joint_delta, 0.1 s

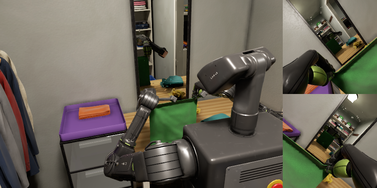R joints 57 36 -41 122 24 -79 45, 554 -117 1097, 53 12 -84, 82 18 54, 0, tips 15 41 125, 23 52 126, 4 50 126, -12 47 122, -28 49 109. L joints 48 24 -27 123 19 -85 31, 552 119 1097, 53 -11 -84, -82 17 -54, 0, tips 15 -44 123, 22 -53 126, 4 -51 125, -13 -47 122, -27 -49 109. Torso joints 408. Base. Camera -411 350 1580, 90 -17 -40, -21 -98 -6

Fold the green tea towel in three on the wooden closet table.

R480486480427471573482500t502521492i497488495m500495497 L479495488428479581485500t505471484i497522490m501508496r500499500l500499500 B500500500
